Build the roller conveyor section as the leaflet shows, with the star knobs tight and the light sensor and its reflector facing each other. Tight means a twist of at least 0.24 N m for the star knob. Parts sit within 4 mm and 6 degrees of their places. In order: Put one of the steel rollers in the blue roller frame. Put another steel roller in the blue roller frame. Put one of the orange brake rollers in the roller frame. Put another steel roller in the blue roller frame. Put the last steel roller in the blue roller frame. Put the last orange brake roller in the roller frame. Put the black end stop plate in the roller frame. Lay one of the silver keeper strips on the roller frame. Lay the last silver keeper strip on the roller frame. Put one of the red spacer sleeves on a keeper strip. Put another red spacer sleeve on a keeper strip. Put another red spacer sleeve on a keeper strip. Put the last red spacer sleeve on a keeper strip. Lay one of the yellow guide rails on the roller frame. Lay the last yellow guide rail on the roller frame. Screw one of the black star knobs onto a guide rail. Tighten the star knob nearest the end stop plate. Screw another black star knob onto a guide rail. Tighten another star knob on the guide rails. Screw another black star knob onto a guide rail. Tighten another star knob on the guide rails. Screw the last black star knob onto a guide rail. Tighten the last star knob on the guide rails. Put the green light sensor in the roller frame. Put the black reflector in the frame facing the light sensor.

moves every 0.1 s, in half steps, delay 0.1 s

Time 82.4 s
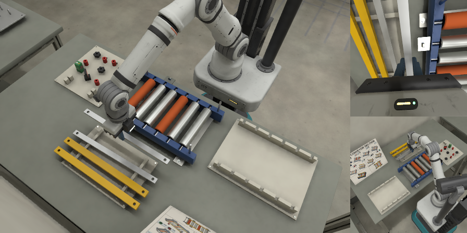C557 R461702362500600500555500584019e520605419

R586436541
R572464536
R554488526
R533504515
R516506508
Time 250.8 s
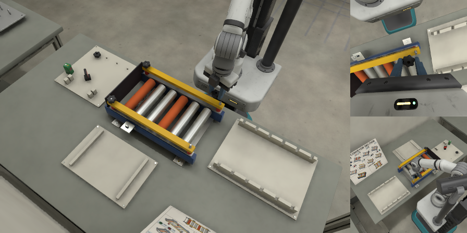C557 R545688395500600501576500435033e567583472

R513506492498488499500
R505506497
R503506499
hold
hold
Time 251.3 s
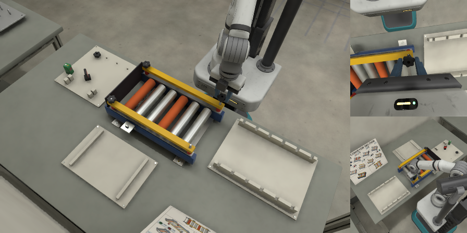C557 R548690393500600500581500442033e566583471

hold
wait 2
R500502500
R497506501
R497510501503500499500
R499512502
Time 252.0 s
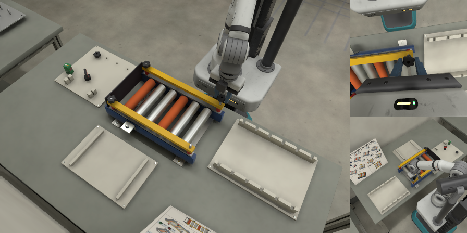C557 R547691393500600500581500442033e566583471

R500512500
R500510500
R500510500
R500512500
R500512500
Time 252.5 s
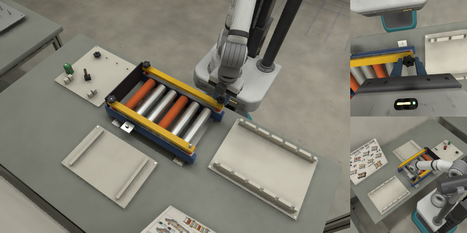C557 R547694393501600501581500442033e566583468

R500508500
hold
hold
R498500499500548500500
R498500499500598500500
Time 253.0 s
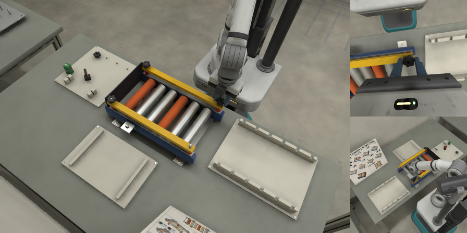C557 R547695393501600501573500432033e565583467

R498500499500618500500
R498500499500618500500
R498500499500618500500
R498500499500620500500
R498500499500620500500
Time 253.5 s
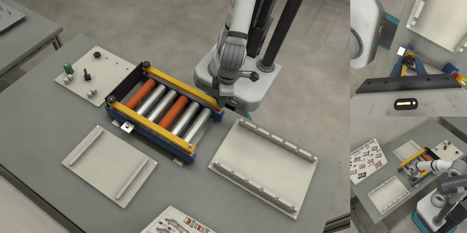C557 R547695393501600500474500404033e566583468

R498500499500618500500
R498500499500618500500
R498500499500620500500
R498500499500620500500
R498500499500618500500
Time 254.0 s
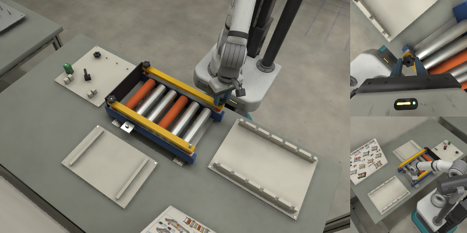C557 R547695393500600499402500479033e566583468

R498500499500618500500
R498500499500620500500
R498500499500620500500
R498500499500618500500
R498500499500618500500
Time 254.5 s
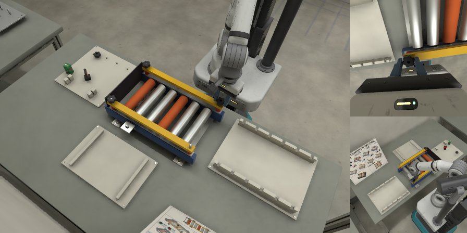C557 R547695393499600499436500577033e566583468

R498500499500620500500
R498500499498620499500
R498500499498618499500
R498500499500618500500
R498500499500620500500
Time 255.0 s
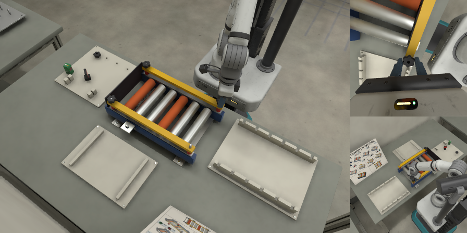C557 R547695393499600501538500592033e566583467

R498500499498620499500
R498500499500618500500
R498500499500618500500
R498500499499612502500
R498500499500572500500
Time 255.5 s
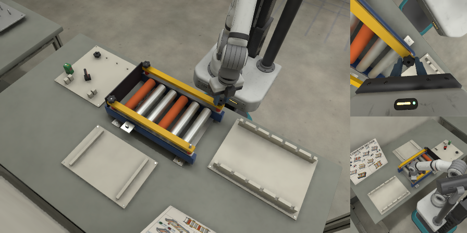C557 R547695393500600501599500511033e565583467

hold
hold
hold
R500500500
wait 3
R498500499500500500510
R498500499500490500500
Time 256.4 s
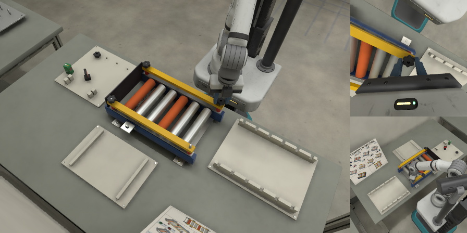C557 R547695393500600501600500499033e565583467

R498500499500450500500
R500500500499406502500
R500500500499384502500
R499500502500380500500
R500500500500380500500
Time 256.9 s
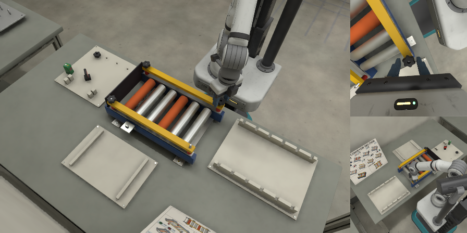C557 R547696393499600501578501563043e565583467

R500500500500380500500
R500498500500380500500
R498498499500380500500
R500500500500380500500
R500500500500380500500
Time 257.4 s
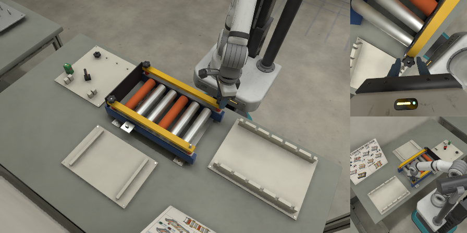C557 R547695393499600499468501595043e566583468

R500500500500380500500
R500500500500380500500
R500500500500380500500
R500500500500380500500
R500498500499380502500
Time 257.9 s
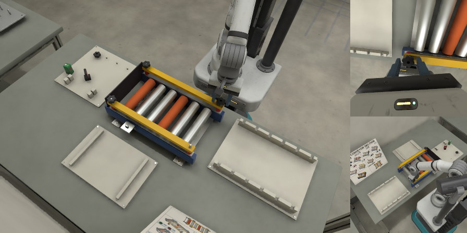C557 R547695393501600499401501514043e566583468

R500498500499378502500
R502500501500378500500
R500500500500380500500
R500500500499380502500
R500500500499380502500
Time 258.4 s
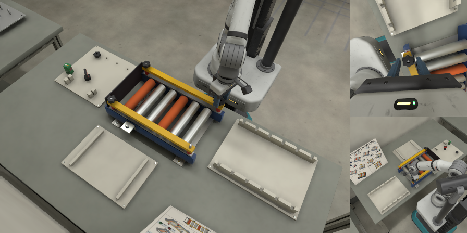C557 R547695393501600499434500425043e566583468

R500500500500380500500
R500500500500380500500
R500498500500380500500
R500498500500380500500
R500500500500380500500
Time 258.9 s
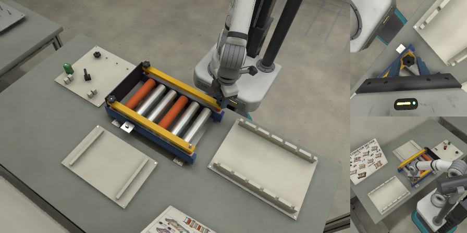C557 R547695393501600501538500407043e566583467

R499500502499388502500
R499500502499428502500
hold
hold
hold
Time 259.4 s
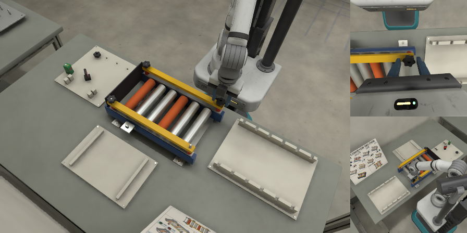C557 R547695393500600501586501449043e566583467

R500500500501502498479
R500500500501510498500
R500498500500550500500
R500498500500594500500
R500498500500616500500
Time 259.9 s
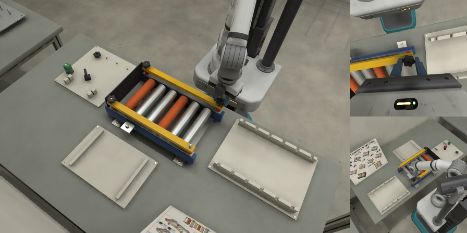C557 R547695393501600501563500423033e566583467

R500498500500620500500
R500498500500620500500
R500498500500620500500
R500498500500620500500
R500498500500620500500
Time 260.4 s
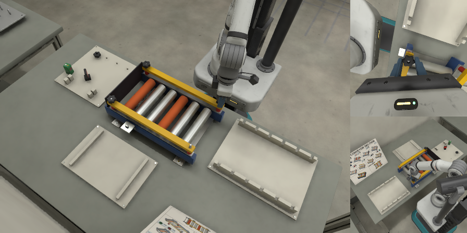C557 R547695393501600500470500405033e566583468

R498498499500620500500
R499498497500620500500
R499498497500620500500
R499498497500620500500
R499498497500620500500
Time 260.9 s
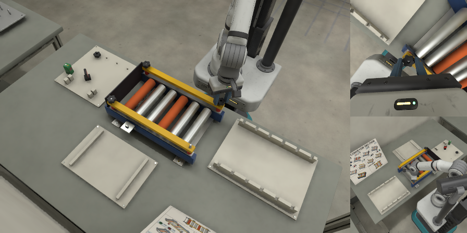C557 R547695393500600499401500484033e566583468

R498498499500620500500
R498498499500620500500
R498498499500620500500
R496498499500620500500
R496498499500620500500
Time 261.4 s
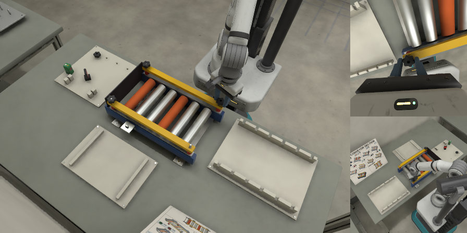C557 R548696393499600499450500587033e566583468

R496498499500620500500
R496498499500620500500
R496498499500620500500
R497498501500620500500
R497498501500620500500
